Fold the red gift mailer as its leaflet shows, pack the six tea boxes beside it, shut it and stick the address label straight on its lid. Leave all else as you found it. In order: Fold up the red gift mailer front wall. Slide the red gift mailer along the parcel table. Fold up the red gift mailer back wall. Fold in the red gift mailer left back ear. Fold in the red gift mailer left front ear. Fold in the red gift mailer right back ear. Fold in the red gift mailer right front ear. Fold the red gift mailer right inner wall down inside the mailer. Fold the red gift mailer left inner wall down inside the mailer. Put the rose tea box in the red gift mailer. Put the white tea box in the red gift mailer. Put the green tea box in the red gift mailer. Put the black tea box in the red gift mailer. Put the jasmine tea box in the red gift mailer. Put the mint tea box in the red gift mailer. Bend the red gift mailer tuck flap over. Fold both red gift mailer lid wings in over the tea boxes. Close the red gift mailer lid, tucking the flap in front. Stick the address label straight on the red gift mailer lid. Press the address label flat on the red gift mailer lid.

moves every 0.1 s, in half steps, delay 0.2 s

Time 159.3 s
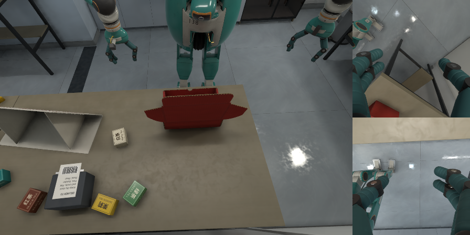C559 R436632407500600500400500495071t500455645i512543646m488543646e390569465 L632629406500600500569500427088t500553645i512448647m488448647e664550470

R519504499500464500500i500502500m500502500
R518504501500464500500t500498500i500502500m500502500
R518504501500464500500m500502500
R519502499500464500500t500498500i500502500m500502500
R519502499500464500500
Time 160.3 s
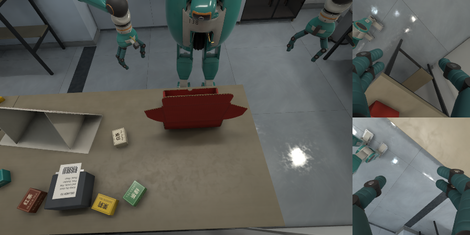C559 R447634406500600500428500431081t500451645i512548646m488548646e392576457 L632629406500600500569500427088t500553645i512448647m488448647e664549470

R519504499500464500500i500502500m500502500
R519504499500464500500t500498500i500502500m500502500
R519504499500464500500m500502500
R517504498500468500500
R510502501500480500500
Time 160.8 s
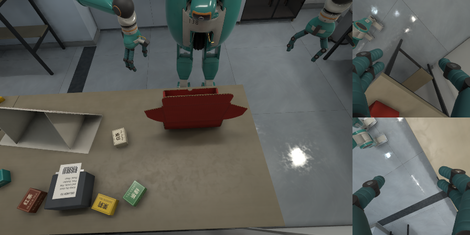C559 R452635406500600500456500410085t500448645i512551647m488551646e394580453 L632629406500600500569500427088t500553645i512448647m488448647e664549470

hold
R500500500
hold
Re499490502
Re499472502
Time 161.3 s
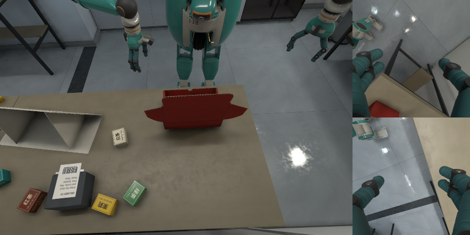C559 R454636406500600500471500404087t500447645i512551647m488552646e395581451 L632629406500600500569500427088t500553645i512448647m488448647e664549470

Re500456500
Re501454498
Re502454499
Re502456499
R500498500e504458499
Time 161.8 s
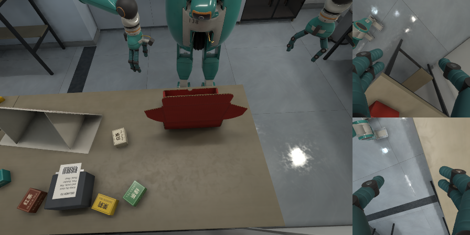C559 R454636406500600500471500404087t500447645i512551647m488552646e395573451 L632630406500600500569500427088t500553645i512448647m488448647e665550469

Re504464499
Re506462500
Re507466498
Re507466498
Re507468498
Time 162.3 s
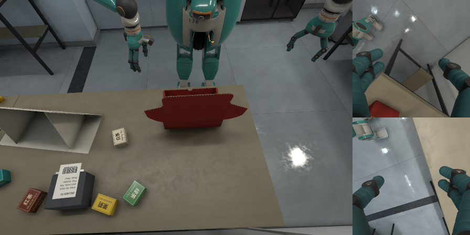C559 R455636406500600500471500404087t500447645i512551647m488552646e396562450 L632629406500600500568500427088t500553645i512448647m488448647e665550470

Re507468496
Re509468498
Re511470497
Re513466497
Re512470493
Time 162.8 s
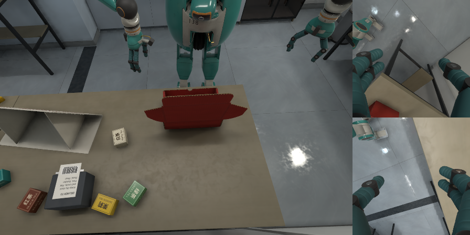C559 R454636406500600500471500404087t500447645i512551647m488552646e398554449 L632630406500600500568500427088t500553645i512448647m488448647e664550469

hold
hold
hold
hold
hold
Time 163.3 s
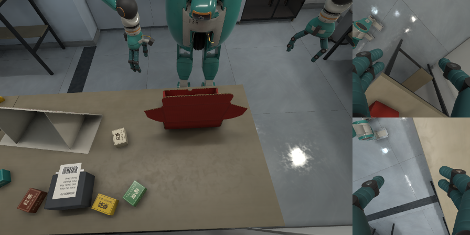C559 R455636406500600500471500404087t500447645i512551647m488552646e401548449 L632629406500600500569500427088t500553645i512448647m488448647e664550470

hold
B500499501
B501496504
B503492508
B504488511
B505485514
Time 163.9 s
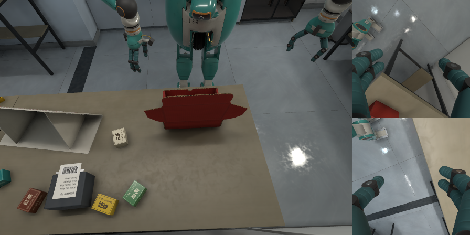C559 R455636406500600500471500404087t500447645i512551647m488552646e400548448 L632630406500600500569500427088t500553645i512448647m488448647e664550470

B506482518
B508479521
B509476524
B509473526
B510470528
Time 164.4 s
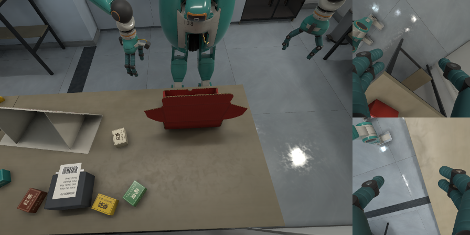C559 R451636400500600500476500403087t500447645i512551647m488552646e394548438 L628629409500600500573500431088t500553645i512448647m488448647e656550475

B511469530
B512467532
B512465534
B513464536
B513463537
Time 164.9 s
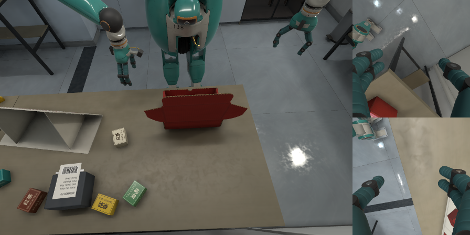C559 R445636387500600500487500401087t500447645i512551647m488552646e384548417 L620629415500600500579500439088t500553645i512448647m488448647e640550484

B514463537
B514462537
B514462537
B513462537
B513463536
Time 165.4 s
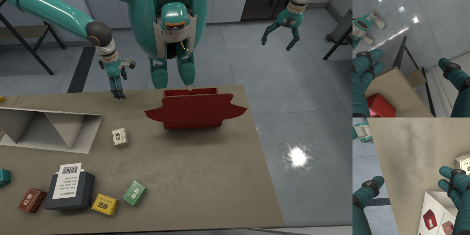C559 R439636367500600500502500400087t500447645i512551647m488552646e374548391 L608629421500600500588500452088t500553645i512448647m488448647e619550492

B513464535
B513466534
B512468532
B511469530
B510471528
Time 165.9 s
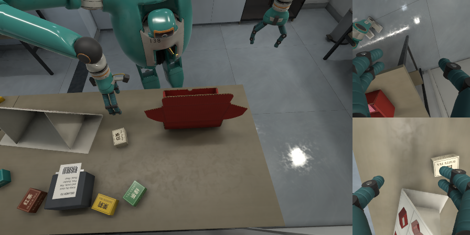C559 R436636348500600500516500401087t500447645i512551647m488552646e369548363 L595629426500600500594500465088t500553645i512448647m488448647e597550498

B509473526
B508476523
B507479520
B506483517
B505486514
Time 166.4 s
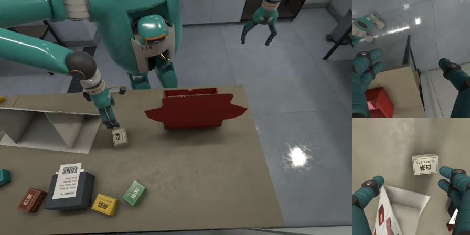C559 R435636335500600500525500403087t500447645i512551647m488552646e367548342 L587629428500600500596500474088t500553645i512448647m488448647e580550499

B504489511
B502492507
B501496504
hold
hold
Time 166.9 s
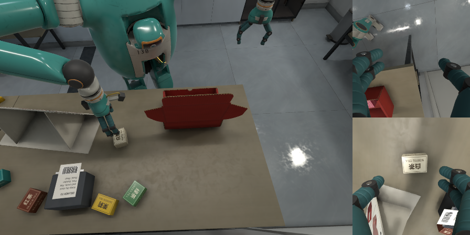C559 R436636328500600500530500405087t500447645i512551647m488552646e367548332 L582629428500600500598500479088t500553645i512448647m488448647e572550500

hold
hold
hold
R496528493
R495556486m500499500
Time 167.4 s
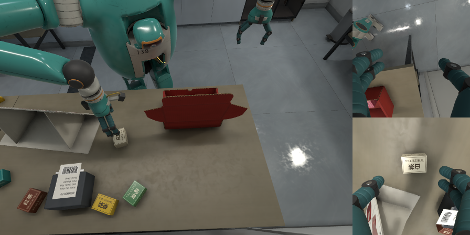C559 R436636327500600500531500405087t500447645i512551647m488552646e367548332 L582629429500600500598500480088t500553645i512448647m488448647e572550500

R495566482
R495566482500502500500
R496576491
R499580498t500501500i500499500m500499500e529532479
R500560500
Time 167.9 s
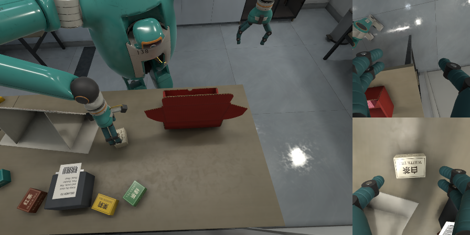C559 R435647324500600500531500405087t500447645i512551647m488551646e370553328 L582629429500600500598500480088t500553645i512448647m488448647e572550500

R500534500
R500522500i500499500
R500522500
hold
R500504500
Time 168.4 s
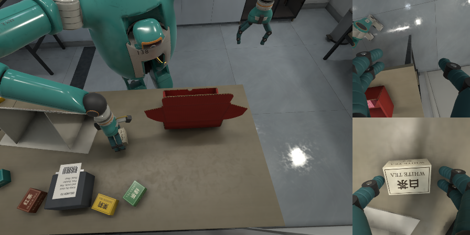C559 R435663323500600500530500405086t500448645i512551647m488551646e375560325 L582629429500600500598500480088t500553645i512448647m488448647e572549500

hold
Rt500505500i500495500m500495500
hold
Ri500495500m500495500
Rt500502500i500496500m500496500
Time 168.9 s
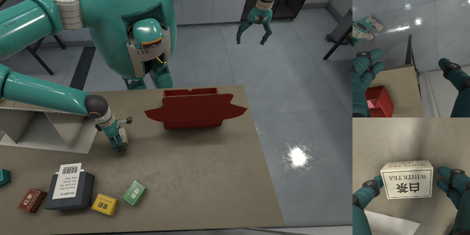C559 R435665324500600500530500405081t500450645i512548646m488548646e376561324 L582629429500600500598500480088t500553645i512448647m488448647e572549500

Rt500502500
Rt500502500
Rt500500501i500498500m500498500
Rt500505500i500495500m500495500
Rt500510500i500491500m500491500
Rt500514499i500489499m500489499
Rt500513499i500489499m500489499
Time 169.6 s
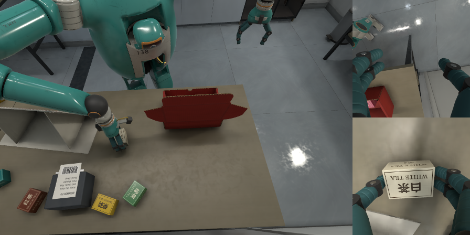C559 R435665324500600500530500405071t500454646i512542646m488543646e376561324 L582629429500600500598500480088t500553645i512448647m488448647e572550500

Rt500514498i500488499m500488499
Rt500514498m500488499
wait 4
R499498502
hold
hold
hold
R500472500
